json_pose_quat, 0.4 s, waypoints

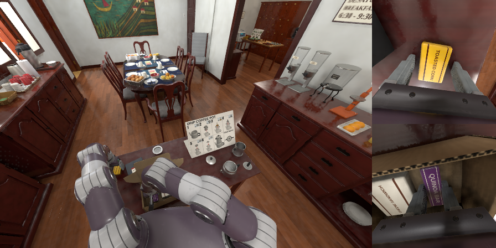R 294 196 21, 13 5 -99, -33 94 0, 33. L 466 503 16, 0 0 -100, -14 99 0, 77. Base. Camera 25 2 887, 72 -1 -69, -2 -100 0
{"right": {"position": [0.294, 0.196, 0.021], "rotation": [0.070, -0.169, 0.983, 0.014], "gripper": 0.033}, "left": {"position": [0.466, 0.503, 0.016], "rotation": [0.002, -0.070, 0.998, 0.001], "gripper": 0.077}, "base": [0.000, 0.000, 0.000]}

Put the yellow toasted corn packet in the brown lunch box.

{"right": {"position": [0.293, 0.195, 0.021], "gripper": 0.045}, "left": {"position": [0.467, 0.504, 0.016], "rotation": [0.003, -0.070, 0.998, 0.001], "gripper": 0.045}}
